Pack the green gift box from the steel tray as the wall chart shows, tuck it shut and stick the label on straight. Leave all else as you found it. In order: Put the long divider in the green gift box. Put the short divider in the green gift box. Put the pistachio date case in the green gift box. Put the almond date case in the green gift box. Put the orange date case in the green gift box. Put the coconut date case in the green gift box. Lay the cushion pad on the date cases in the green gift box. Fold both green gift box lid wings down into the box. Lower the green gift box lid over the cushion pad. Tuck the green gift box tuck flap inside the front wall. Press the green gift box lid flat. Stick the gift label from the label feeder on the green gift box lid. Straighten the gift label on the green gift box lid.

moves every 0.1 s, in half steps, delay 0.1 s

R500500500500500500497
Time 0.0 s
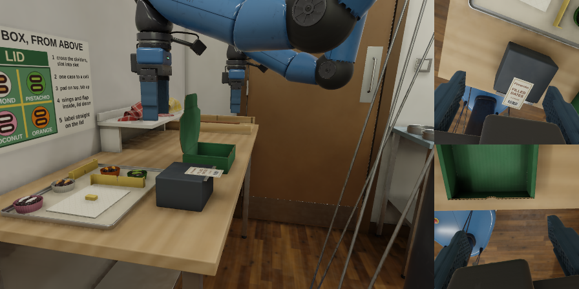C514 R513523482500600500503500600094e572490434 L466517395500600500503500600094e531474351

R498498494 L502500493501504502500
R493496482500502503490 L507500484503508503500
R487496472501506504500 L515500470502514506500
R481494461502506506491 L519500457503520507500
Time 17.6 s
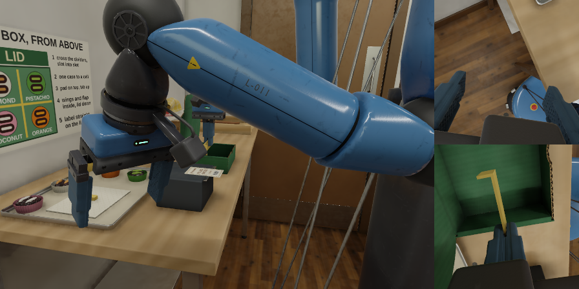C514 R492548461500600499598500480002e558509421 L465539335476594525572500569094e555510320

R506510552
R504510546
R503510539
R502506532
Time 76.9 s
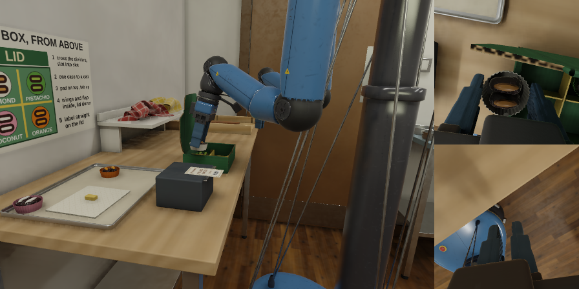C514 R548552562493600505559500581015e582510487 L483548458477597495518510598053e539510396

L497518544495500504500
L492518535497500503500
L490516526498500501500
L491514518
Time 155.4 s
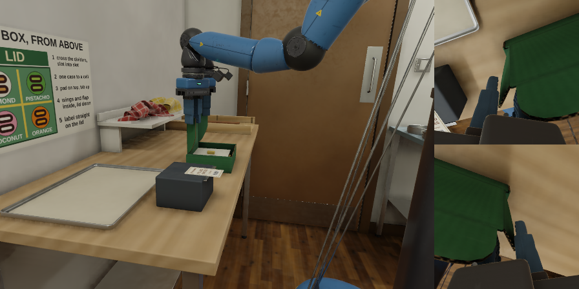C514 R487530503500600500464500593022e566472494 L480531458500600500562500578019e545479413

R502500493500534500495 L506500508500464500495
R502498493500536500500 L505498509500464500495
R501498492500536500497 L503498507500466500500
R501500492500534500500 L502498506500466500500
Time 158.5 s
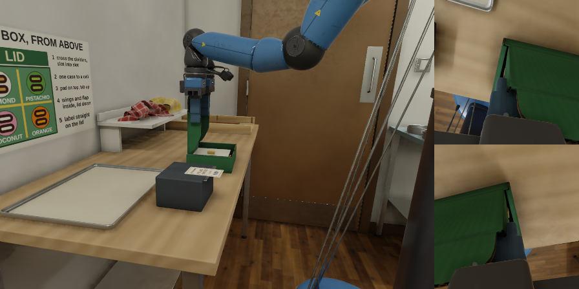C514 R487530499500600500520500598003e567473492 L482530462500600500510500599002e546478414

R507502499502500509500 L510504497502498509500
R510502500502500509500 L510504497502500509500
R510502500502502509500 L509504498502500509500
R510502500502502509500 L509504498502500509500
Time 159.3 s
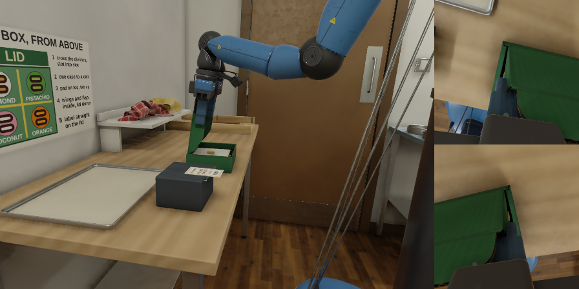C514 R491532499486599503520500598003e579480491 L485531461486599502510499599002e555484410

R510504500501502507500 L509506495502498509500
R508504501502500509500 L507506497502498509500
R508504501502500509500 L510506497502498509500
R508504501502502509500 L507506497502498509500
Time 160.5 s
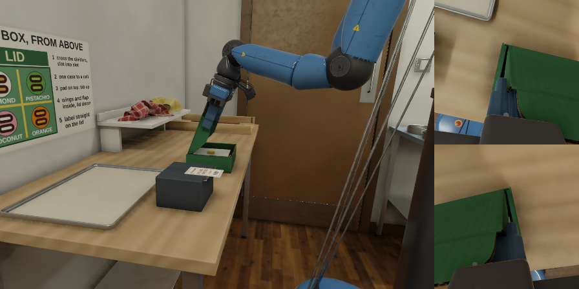C514 R496534498465593506519501598003e596488489 L490534460465594505511498599002e568489402

R507506499502500509500 L507506497502498509500
R507506499502500509500 L507506497502500509500
R508506501501500507500 L509506498502500509500
R507506502501500507500 L507508499502498509500
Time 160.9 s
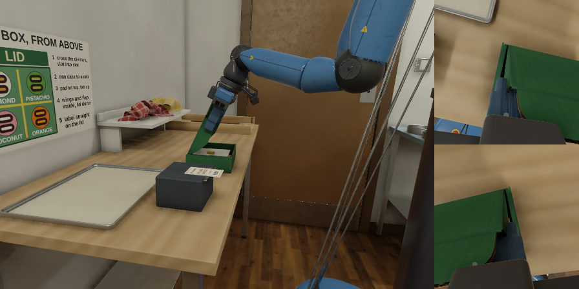C514 R498536498458590507519502598003e602489488 L492535460458591506511498599002e572490399

R506506501502502509500 L506508498502500509500
R507506499502502509500 L506508498502500509500
R507506499501500507500 L507508499502500509500
R507506499501500507500 L507508499502500509500
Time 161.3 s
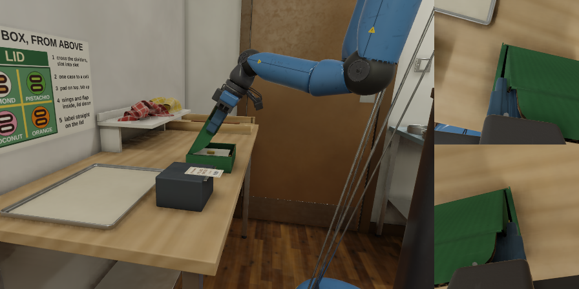C514 R499537498451587508519502598003e607490488 L493537460451587507511498599002e575491396

R507506499502502509500 L506508498502500509500
R507506499500502510500 L506508498502500506500
R507506499499500508500 L506510498502498506500
R506508501501500507500 L506510498502498509500
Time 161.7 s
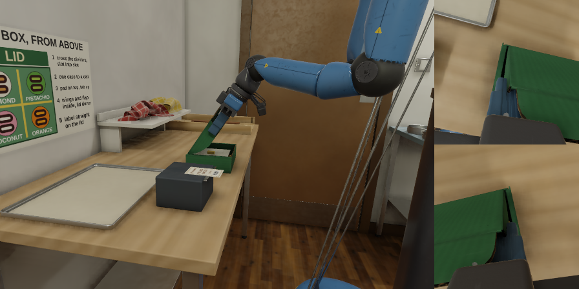C514 R501538497445583509519502598003e613491488 L495538460445583509512497599002e578491393

R506508501502500509500 L506510498502500509500
R504508499501500507500 L506510498501500507500
R504508499501500507500 L506510498502500506500
R506508498501502507500 L506510498502500506500
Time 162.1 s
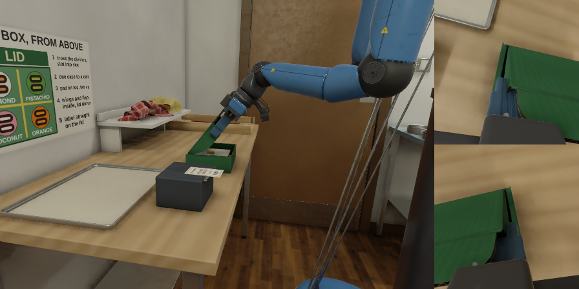C514 R502540497439579509519503598003e617491487 L496540460439579509512497599002e580491391

R507508499501502507500 L506510498501500507500
R506508501501500507500 L506510498501500507500
R504508499501500507500 L506510498502498506500
R504508499501500507500 L506510498502498506500
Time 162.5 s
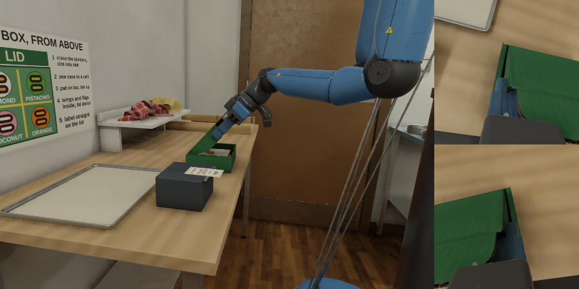C514 R503541497434574510519503598003e621492487 L497541460434574510512497599002e582491389

R506508501501500507500 L506510498502500509500
R506508501502500509500 L506510498502500509500
R504508499502500509500 L506510498501500507500
R504508499499502508500 L505510496501498507500
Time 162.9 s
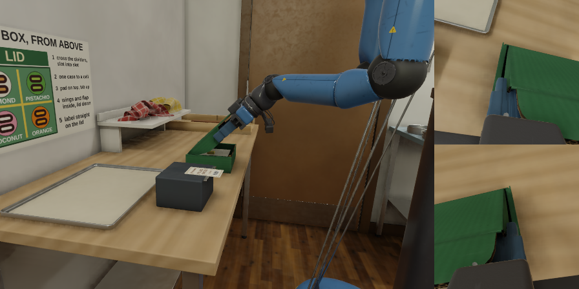C514 R504543497429569511518503598003e625492487 L498543459428569511512496599002e584492387

R504508499499502508500 L504510499502498506500
R504508502501500507500 L504510499502500506500
R504508502501500507500 L504510499502500509500
R506510501501500507500 L503510497502500509500
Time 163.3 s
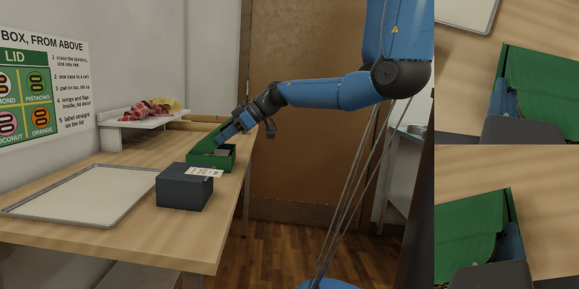C514 R505545497424564512518504598003e628491487 L499545459424564511512496599002e584492385

R506508501501500507500 L503510497502500509500
R506508501501500507500 L503510497502498506500
R503508500501502507500 L503510497502498506500
R503508500499502508500 L503510497501500507500
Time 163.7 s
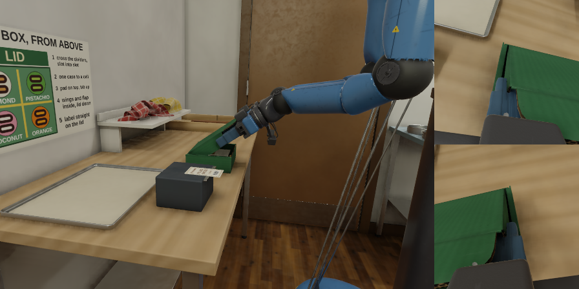C514 R506547497420558512518504598003e630491487 L500546459419558512512496599002e585492385

R504510502500500510500 L503512497502500509500
R504508502502500509500 L503512497502498509500
R503508500501500507500 L503510497501498507500
R503508500501500507500 L502510496502500506500
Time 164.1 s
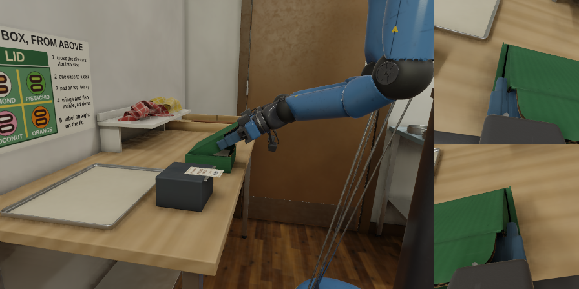C514 R506549497415552513518504598003e631491487 L500548459415552513512496599002e585492385

R503506500501500507500 L503510497502500506500
R502504499 L503508497501500504500
hold
hold
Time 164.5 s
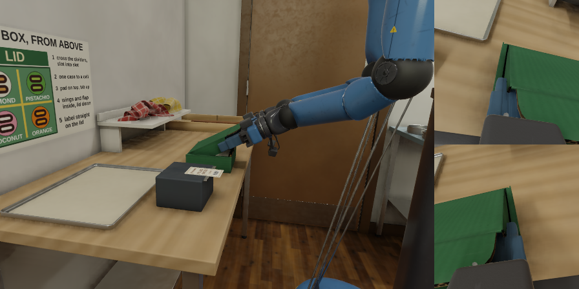C514 R507550497413547513517504598003e632491487 L501550459413547514513496599002e584492385

R500500500 L500500500500500500500
hold
hold
hold
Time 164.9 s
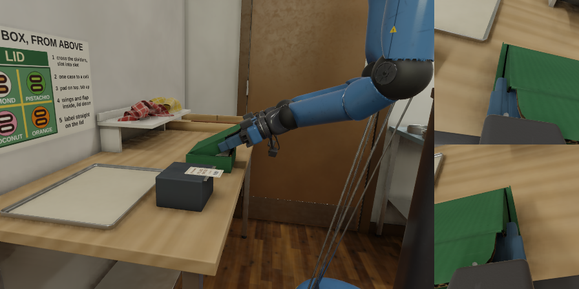C514 R507550497413547513517504598003e632491487 L501550459413547514513496599002e584492385

hold
L500500500500500500500
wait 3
L500500500500500500514
L500500500500500500510
hold
hold
R500500500498500501500
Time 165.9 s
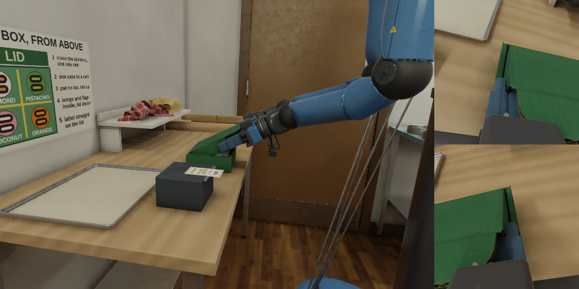C514 R507550497413547513517504598003e632491487 L501550459413547513513497599012e584492385

hold
L507496499
L520492496502498499500
L532486492
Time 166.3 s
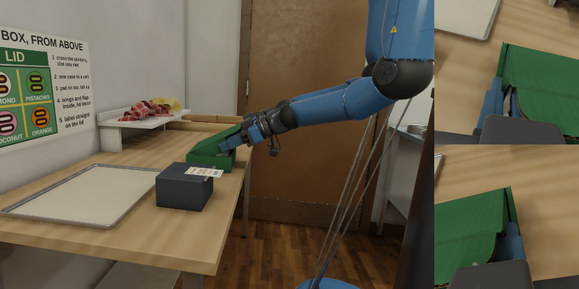C514 R507550497413547513517504598003e632491487 L502549459413547513513496599012e585492384

L531482488
L521482475497502500500
L511486450493504498500
L501484438491504492497
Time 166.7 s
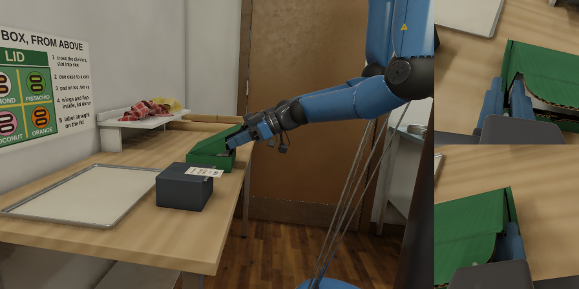C514 R507550497413547513517504598003e632491487 L508546454413548513514497599012e587491378

L490470456492502481507
L486460480494500474505
R500500500 L483460495493500469500
L481464505495500468500
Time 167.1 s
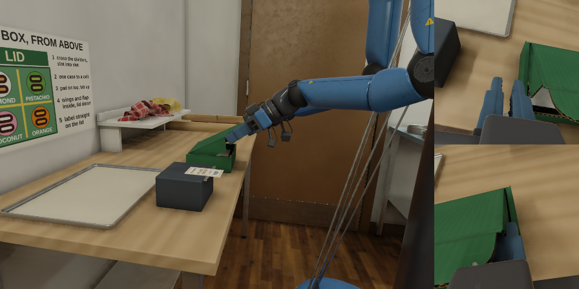C514 R507550497413547513517504598003e632491487 L506539446422562512515500599010e592490371

L478466518495500468504
L474472526495500468500
L471482528495500468500
L470490532495500468497
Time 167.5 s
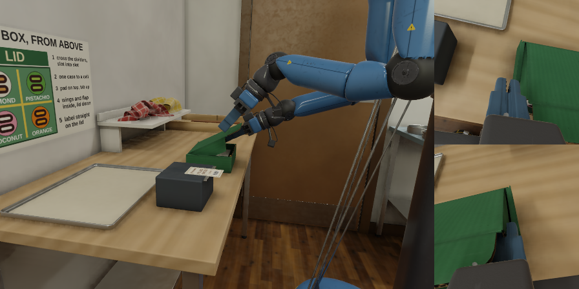C514 R507550497413547513517504598003e632491487 L501532450440579510515500599003e588491381

L470500539495500468500
L470508545495498468500
L471516549495498468500
L469518554495500468500
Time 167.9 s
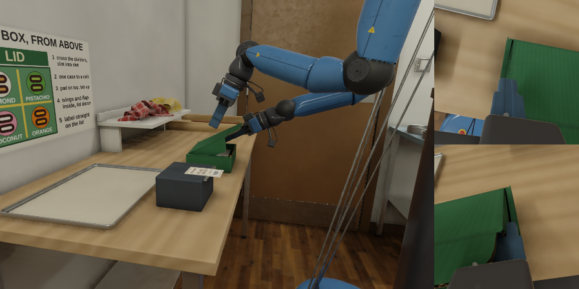C514 R507550497413547513517504598003e632491487 L494533459461592506515500599000e574490396

L471520557495500468500
L476522556495500471500
L479526550496500473500
L482530545498500476500
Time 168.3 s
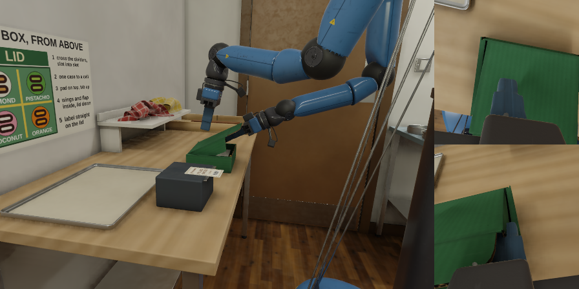C514 R507550497413547513517504598003e632491487 L488538472483599502515501599000e557483413

L485538538498500481500
L488542530499500486500
L490536523498500488500
L495526517499500493500
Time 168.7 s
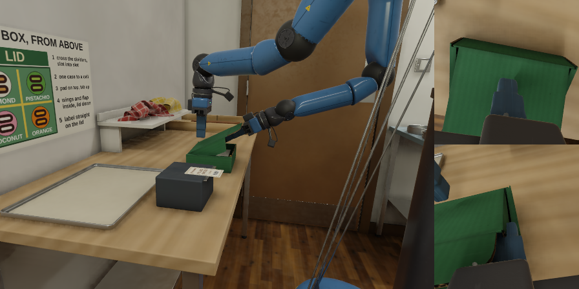C514 R507550497413547513517504598003e632491487 L485547479498600500515500599000e544473424

L498512507500500497500
hold
hold
hold
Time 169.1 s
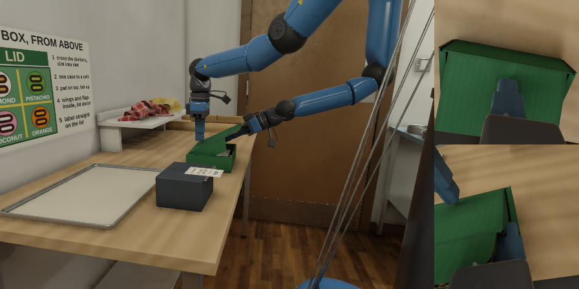C514 R507550497413547513517504598003e632491487 L484549481500600500515500599000e540468428

hold
L501502502
L501504502
L500504500
L500504500
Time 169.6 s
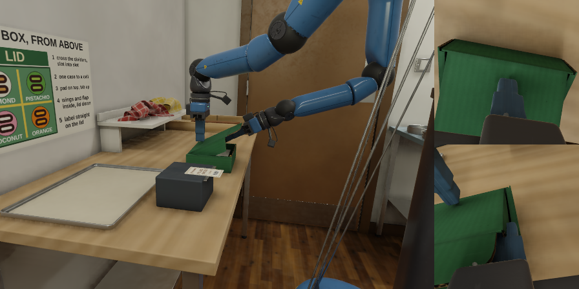C514 R507550497413547513517504598003e632491487 L484550481500600500515500599000e540468428

L500504500
L500504500
L502504499
L500500500
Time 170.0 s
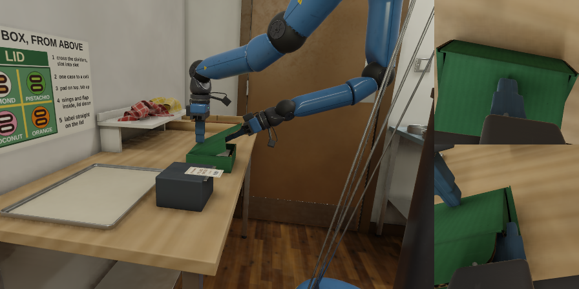C514 R507550497413547513517504598003e632491487 L484551481500600500515500599000e539468429

hold
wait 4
R500500500500500500514
R500500500500500500510 L502500499
hold
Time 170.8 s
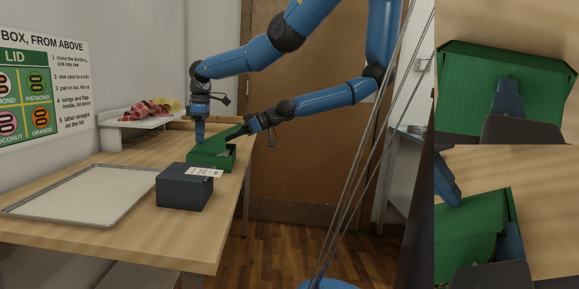C514 R507550497413547513517504598003e632491487 L484551481500600500515500599000e539468429

hold
hold
R509494498
R522488495 L502502499
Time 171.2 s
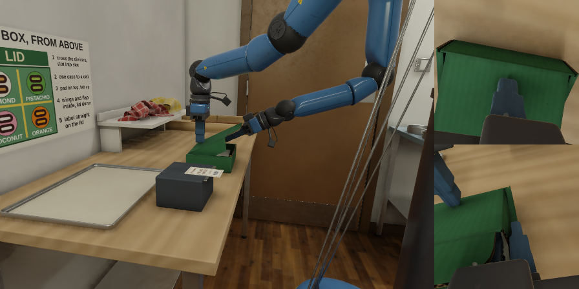C514 R507550497413547513517504598013e632491487 L484551481500600500515500599000e539468428

R532484495
R538478500500500500503
R538480515502498496500
R532486536505496491500
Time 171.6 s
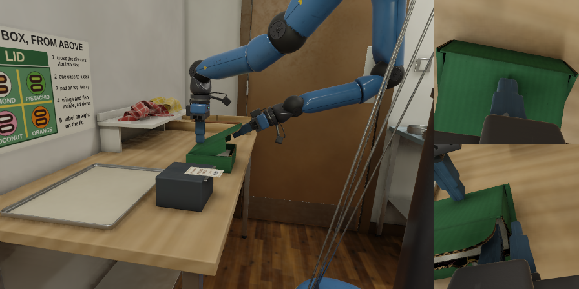C514 R514546497413548513517504598013e639490487 L484551481500600500515500599000e539468428

R528486544507496489496
R531480526503498485500 L500504500
R534470504499498480495
R530466489497500477500
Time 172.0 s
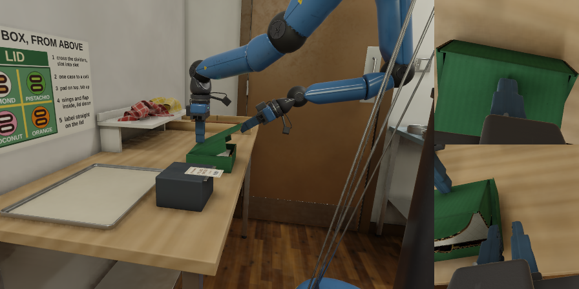C514 R521542503418556512515500599008e645489483 L484551481500600500515500599000e539468428

R521466481496500475497
R510468461496500473500
R500468443496500473500
R497476433497500477500
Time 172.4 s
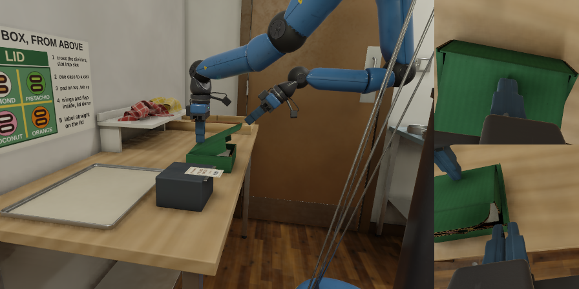C514 R526534496431571510514500599000e647488485 L484551481500600500515500599000e539468429

R493486428498500481500
R487496433497500484500
R481502441498500488500
R481506454498500491500
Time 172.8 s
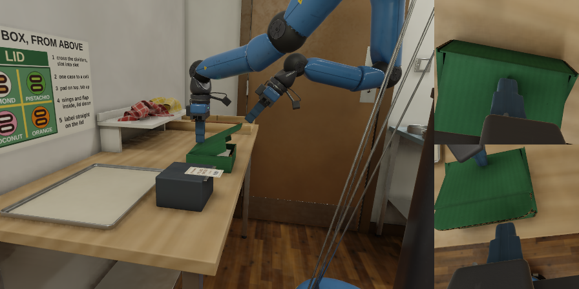C514 R524532482441580509515500599000e639490489 L484551481500600500515500599000e539468429

R484504467
R491502482
hold
hold
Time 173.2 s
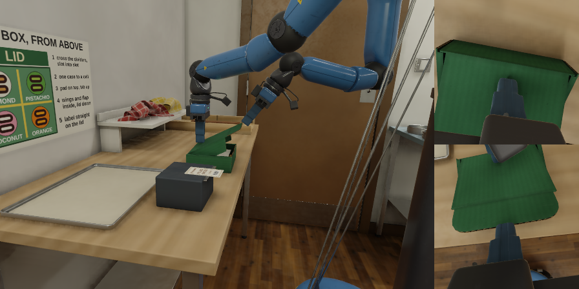C514 R521533476443582509515500599000e632491489 L484551481500600500515500599000e539468429

R498500501
R496502501
R490504500
R488504502
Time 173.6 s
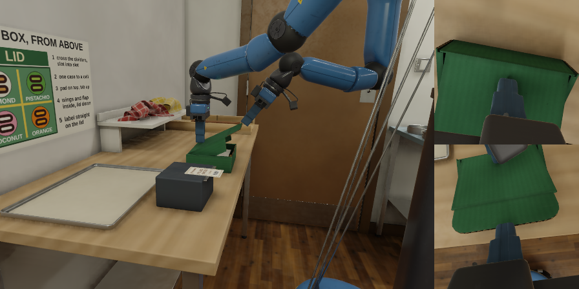C514 R521533476443582508515500599000e632491489 L484551481500600500515500599000e539468429

R493506501
R497508500
R500510500
R500512500
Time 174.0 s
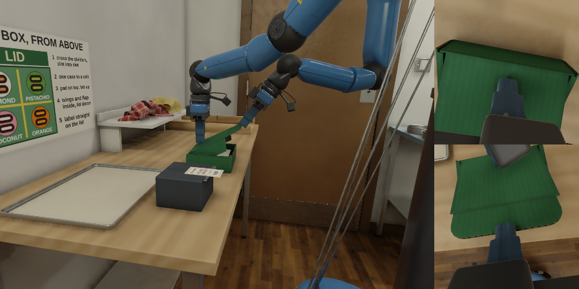C514 R519535476443582508515500599000e630491489 L484551481500600500515500599000e539468429

R502512499
R502512499
R500512500
R500512500 L500500500
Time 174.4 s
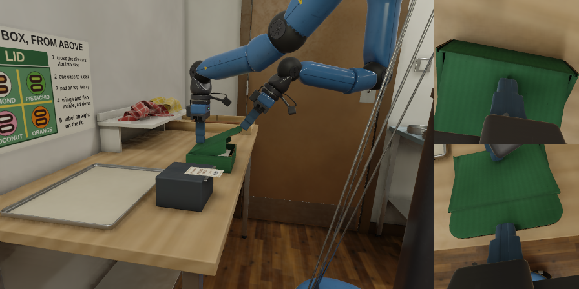C514 R520537476443582508515500599000e631491489 L484551481500600500515500599000e539468429

R500512500
R500512500
R500512500
R500512500
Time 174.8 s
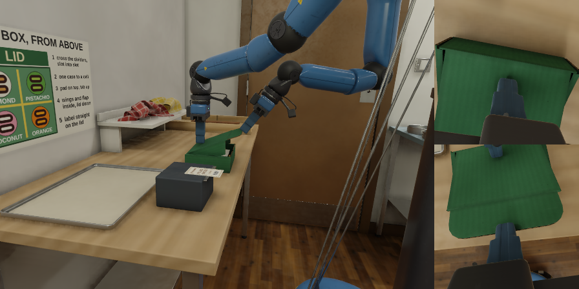C514 R520539476443582508515500599000e631491489 L484551481500600500515500599000e539468428

R497512500
R497512500
R497512500
R498512501
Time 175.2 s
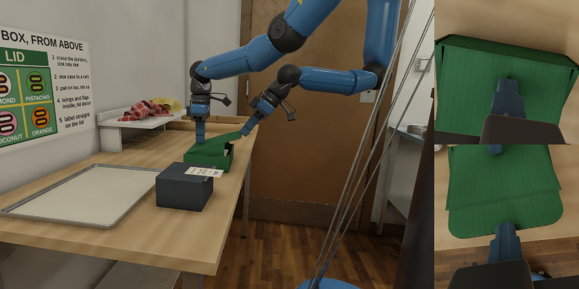C514 R520542476443582508515500599000e631491489 L484551481500600500515500599000e539468428

R497510500
R496510501
R496510501
R496512501
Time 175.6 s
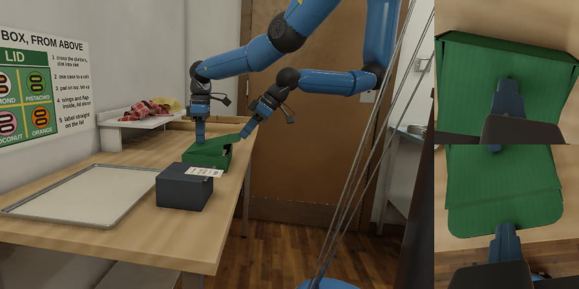C514 R519544476443582508515500599000e630491489 L484551481500600500515500599000e539468428

R494512499
R493510501
R493508501
R494508502
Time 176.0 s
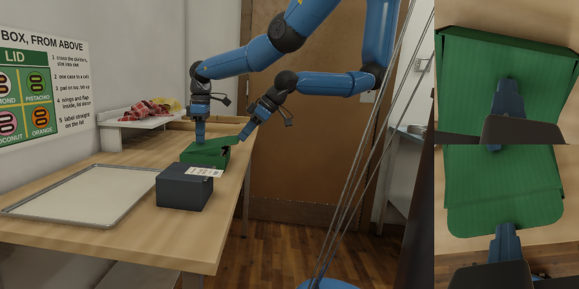C514 R518547476443582508515500599000e629491489 L484551481500600500515500599000e539468428

R493508503
R491508502
R490508500
R493506501
